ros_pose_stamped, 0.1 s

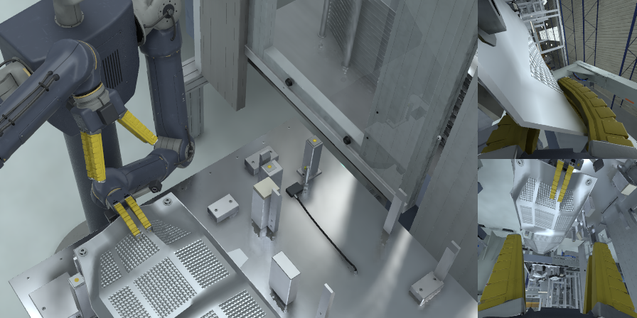R 427 -168 579, 53 0 -85, 0 100 0, 110. L 482 -181 352, 90 -22 38, -40 -4 92, 3. Camera 1222 -666 1874, -40 42 -81, 70 71 3
right_pose: {position: {x: 0.4274, y: -0.1676, z: 0.5793}, orientation: {x: 0.000, y: 0.962, z: 0.001, w: 0.274}}
right_gripper: {position: 0.1101}
left_pose: {position: {x: 0.4820, y: -0.1809, z: 0.3517}, orientation: {x: 0.460, y: 0.313, z: 0.554, w: 0.620}}
left_gripper: {position: 0.0027}

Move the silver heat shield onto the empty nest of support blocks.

right_pose: {position: {x: 0.4272, y: -0.1675, z: 0.5793}, orientation: {x: 0.000, y: 0.962, z: 0.001, w: 0.275}}
left_pose: {position: {x: 0.4790, y: -0.2023, z: 0.3383}, orientation: {x: 0.449, y: 0.298, z: 0.559, w: 0.631}}
left_gripper: {position: 0.0003}
